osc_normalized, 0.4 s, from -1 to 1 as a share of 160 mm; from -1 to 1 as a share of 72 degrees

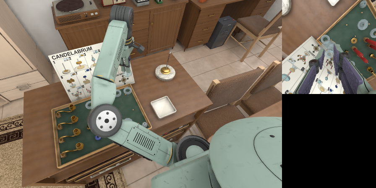R 700 103 257, -1 0 -100, -79 61 1, 21. Base. Camera 211 206 763, 52 -19 -83, -32 -95 2

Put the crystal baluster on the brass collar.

[0.185, -0.539, 0.090, 0.002, 0.004, 0.000, 0.75, 0.000, 0.000, 0.000]
